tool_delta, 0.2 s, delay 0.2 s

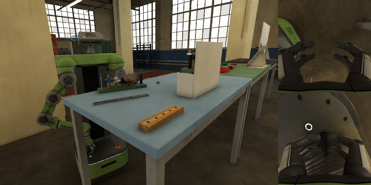R -473 866 1151, 0 100 0, -99 0 10, 13, tips 19 -16 129, 18 13 129, -18 14 129, -18 -15 130. L 88 582 1574, 0 100 0, 98 0 21, 50, tips 18 33 132, 18 -33 132, -18 -32 132, -18 33 131. Base. Camera 1118, -1 27 96, 100 3 0

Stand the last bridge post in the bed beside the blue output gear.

R500500500500500500505t500498500i500502500m500502500r500498500 L500500500500500500501t500500500i500500500m500500500r500500500 B500500500
